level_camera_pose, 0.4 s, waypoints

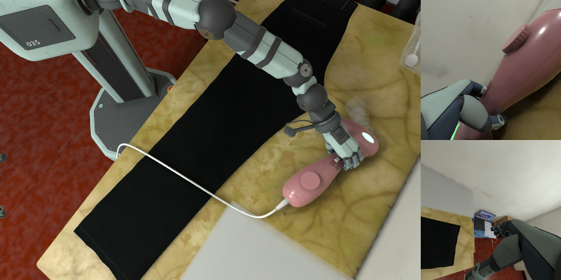R -424 475 105, 0 100 0, 18 0 -98, 81, tips 13 -10 103, 18 89 104, 3 90 105, -11 90 102. L 236 830 221, 22 94 -25, -57 33 75, 26, tips 13 -15 104, 18 -54 105, 4 -54 106, -11 -57 102. Camera 856, -12 93 33, 99 13 0
R394619276500600500518500402081t500500500i500500500m500500500r500500500 L559708305522594475443533575026t500500500i500500500m500500500r500500500

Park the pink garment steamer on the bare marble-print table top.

L559708305522594475442533575030t500502500i500498500m500497500r500497500
